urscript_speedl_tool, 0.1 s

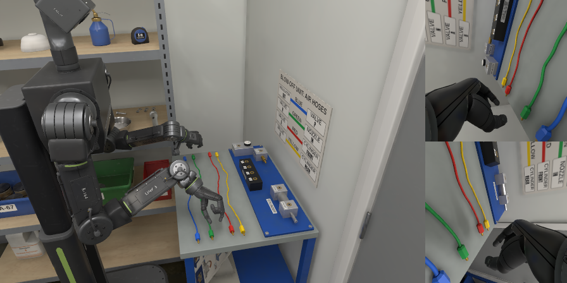R -11 696 690, 13 80 -59, 98 0 22, 12, tips 13 22 104, 13 57 105, 5 37 63, -8 34 56, -18 33 50. L -102 695 1155, -10 79 60, -98 1 -17, 12, tips 13 -22 104, 13 -56 105, 5 -37 62, -8 -34 56, -18 -33 50. Base. Camera 767, -1 50 87, 100 3 0

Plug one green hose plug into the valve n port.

speedl(in_tool([0.054, -0.024, 0.048, 0.13, -0.20, -0.10]), a=5) # right
rq_move(216) # right
set_thumb([0.000, 0.000, 0.000]) # right
set_index([0.000, 0.000, 0.000]) # right
set_middle([0.000, 0.000, 0.000]) # right
set_ring([0.000, 0.000, 0.000]) # right
set_little([0.000, 0.000, 0.000]) # right
speedl(in_tool([0.029, 0.011, 0.067, -0.18, -0.29, 0.15]), a=5) # left
rq_move(216) # left
set_thumb([0.000, 0.000, 0.000]) # left
set_index([0.000, 0.000, 0.000]) # left
set_middle([0.000, 0.000, 0.000]) # left
set_ring([0.000, 0.000, 0.000]) # left
set_little([0.000, 0.000, 0.000]) # left
set_base([0.000, 0.000, 0.00])
